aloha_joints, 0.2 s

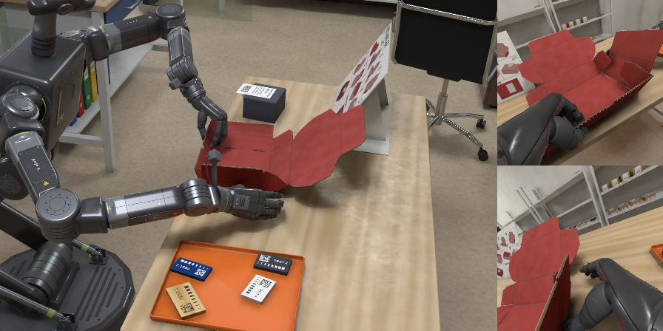R joints 73 51 -60 80 102 -31 40, 682 -206 54, 14 87 -47, 98 -17 -2, 96, tips 16 -8 122, 21 103 125, 4 105 126, -12 105 122, -28 102 103. L joints 111 42 -103 118 55 -51 88, 519 40 44, 0 -36 -93, -98 17 -7, 0, tips 15 -39 123, 20 -52 124, 3 -52 124, -12 -50 120, -27 -52 110. Torso joints 155. Base. Camera 786 -1613 1017, -8 84 -53, 99 12 4
[1.939, 0.732, -1.790, 2.068, 0.960, -0.889, 1.544, 0.00, 0.015, -0.039, 0.123, 0.020, -0.052, 0.124, 0.003, -0.052, 0.124, -0.012, -0.050, 0.120, -0.027, -0.052, 0.110, 1.273, 0.896, -1.045, 1.402, 1.776, -0.538, 0.699, 1.00, 0.016, -0.008, 0.122, 0.021, 0.103, 0.125, 0.004, 0.105, 0.126, -0.012, 0.105, 0.122, -0.028, 0.102, 0.103, 0.155, 0.000, 0.000, 0.000]

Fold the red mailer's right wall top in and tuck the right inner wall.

[1.935, 0.730, -1.795, 2.064, 0.970, -0.887, 1.538, 0.00, 0.017, -0.070, 0.107, 0.019, -0.032, 0.114, 0.005, -0.042, 0.118, -0.012, -0.049, 0.120, -0.027, -0.052, 0.110, 1.280, 0.738, -0.956, 1.155, 1.959, -0.699, 0.481, 1.00, 0.018, -0.007, 0.123, 0.021, 0.104, 0.125, 0.004, 0.105, 0.126, -0.012, 0.105, 0.122, -0.028, 0.104, 0.102, 0.155, 0.000, 0.000, 0.000]
